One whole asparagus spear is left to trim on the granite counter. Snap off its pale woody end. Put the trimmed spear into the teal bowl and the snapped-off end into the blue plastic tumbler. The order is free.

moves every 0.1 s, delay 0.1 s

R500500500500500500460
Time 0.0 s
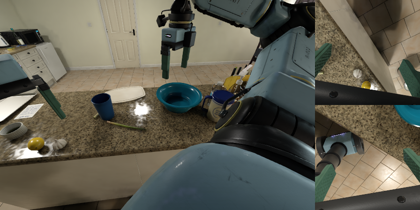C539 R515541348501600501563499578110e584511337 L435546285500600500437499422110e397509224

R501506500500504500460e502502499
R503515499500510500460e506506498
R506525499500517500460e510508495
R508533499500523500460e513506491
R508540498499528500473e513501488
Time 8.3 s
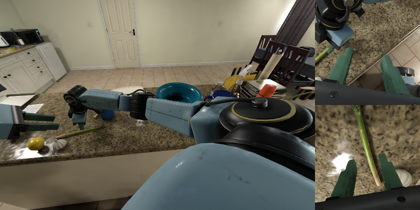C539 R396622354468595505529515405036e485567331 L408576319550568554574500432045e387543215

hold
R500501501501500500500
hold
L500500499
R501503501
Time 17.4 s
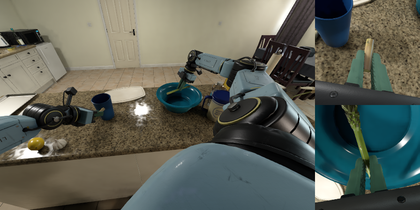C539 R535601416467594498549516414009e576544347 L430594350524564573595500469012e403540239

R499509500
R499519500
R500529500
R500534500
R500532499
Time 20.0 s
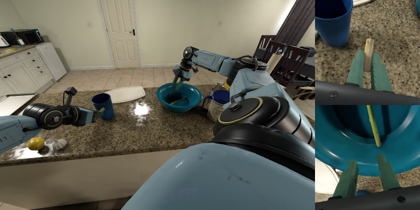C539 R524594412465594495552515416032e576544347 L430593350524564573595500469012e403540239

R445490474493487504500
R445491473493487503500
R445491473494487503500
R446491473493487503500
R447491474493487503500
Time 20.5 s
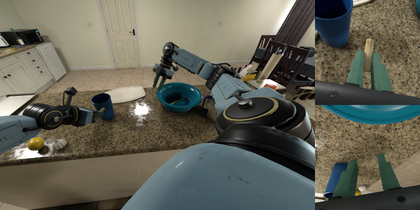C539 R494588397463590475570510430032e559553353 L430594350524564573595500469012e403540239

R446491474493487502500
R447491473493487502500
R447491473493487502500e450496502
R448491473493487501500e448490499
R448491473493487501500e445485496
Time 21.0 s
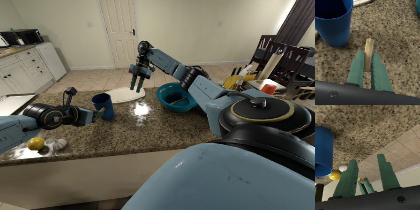C539 R465583382469583454586504449032e533555355 L430594350524564573595500469012e403540239

R449494472494488500500e444485491
R453503469495490500500e450492488
R457513466496492500500
R469522468498496501500
R480527471
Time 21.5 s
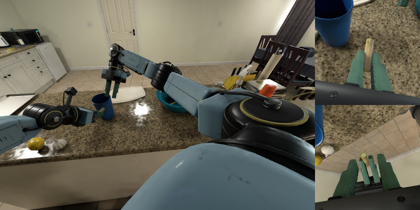C539 R438583365480577439595500468032e505550350 L430594350524564573595500469012e403540239

R489524478
R494518484
R497510492
hold
R500500500
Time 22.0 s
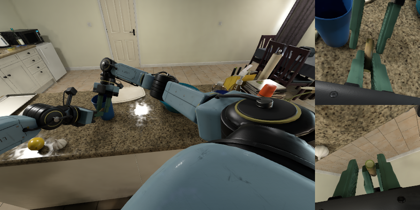C539 R431594355480577439595500469032e505558348 L430594350524564573595500469012e403540239

hold
R501500500500500500468
R502500500
R504500499
L501500500
hold
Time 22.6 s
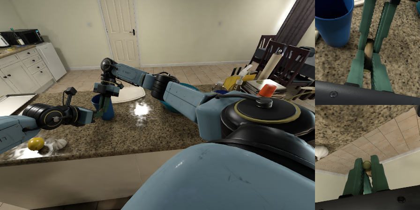C539 R432594354480577439595500468012e506559348 L430594350524564573595500469012e403540239

hold
L500500500500500500520
hold
hold
hold
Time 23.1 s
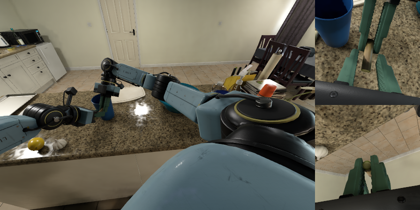C539 R432594354480577439595500468012e506559348 L430594350524564573595500469032e403540239

L499499499
R500497503 L497494492
R500493507501499499500 L496487483
R497490511506497498500 L498483472
R495488514512494497500 L501483463e479478471
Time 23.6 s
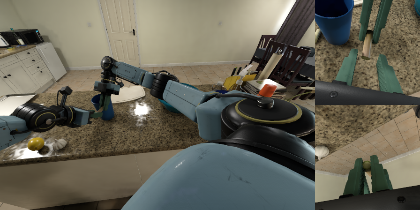C539 R432592356481578440595500470012e505557348 L429590345524564573595501469032e400536236

R492488518518491496500 L507485455499501499500e479479467
R490488521522489496500 L513487450
R488488523524489496500 L517490448
R487490524525489497500 L518493449
R486492525525489498500 L515495459e488502472
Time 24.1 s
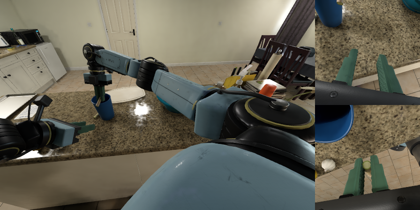C539 R427586367495595471599501488012e493544345 L435582319524564573595500469032e389526218

R485495526525489500500 L511497471e493499481
R484498527524488501500 L507498486
R484501527523488502500
R486502523521490502500
R489503518517492502500
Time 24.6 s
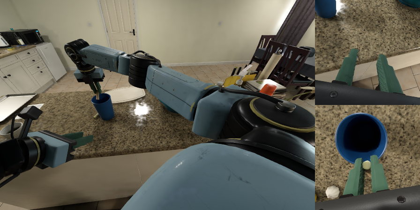C539 R419585381496599515599502510012e488538341 L439581309524564573595500469032e385527209

R492502513512494502500
R494502509508496502500 L500500500
hold
hold
hold
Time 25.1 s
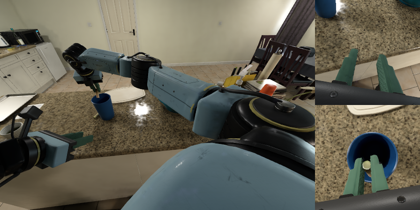C539 R416586386492595531598502518012e489540342 L439581309524564573595500469032e385527209

R503506496
R504513493
R503523497
R500531502
R499535504
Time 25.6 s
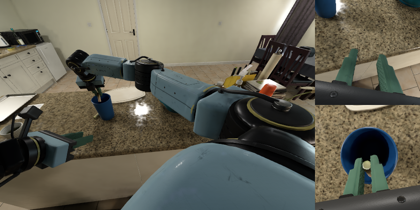C539 R417593385492595531598502518012e491543343 L438581309524564573595500469032e385527209

R498534504
R499530503
R499526503
R499520502
R500514501
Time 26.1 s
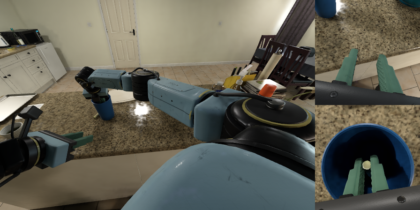C539 R416610387492595530598502518012e488550340 L438581309524564573595500469032e385527209

R500507501
hold
hold
hold
R500500500500500500514
R500500500500500500511
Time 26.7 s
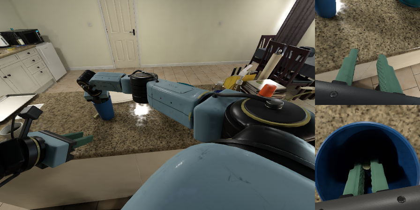C539 R416613387492595531598502518012e487552339 L438581309524564573595500469032e385527209

hold
hold
R500495499
R500486498
R501476498
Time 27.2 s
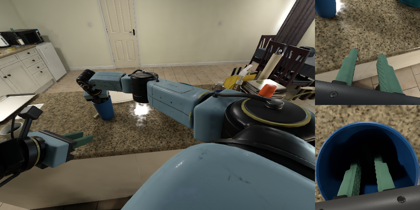C539 R416611387492595531598502518023e488552339 L439581309524564573595500469032e385527209

R501467496
R502460495
R502456495498500500500
R505454494493500499500
R508454493487500497500
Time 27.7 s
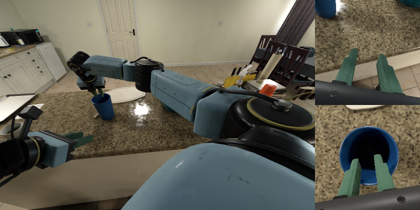C539 R417590384492596528598503518023e491543343 L438581309524564573595500468032e385527209

R510459493485500497500
R509469494487500497500
R507481497492500498500
R503493498
R501499500499500500500
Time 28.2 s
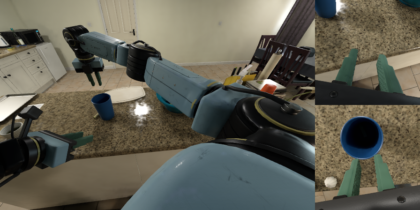C539 R421573382496600508598503518023e487532341 L438581309524564573595500469032e385527209

hold
hold
hold
hold
hold
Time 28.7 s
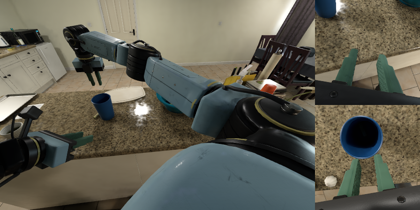C539 R421573382496600507598503518023e487531341 L438581309524564573595500469032e385527209

hold
hold
hold
hold
hold
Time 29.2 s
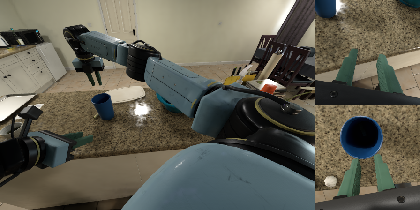C539 R421573382496600507598503518023e487531341 L438581309524564573595500469032e385527209

done
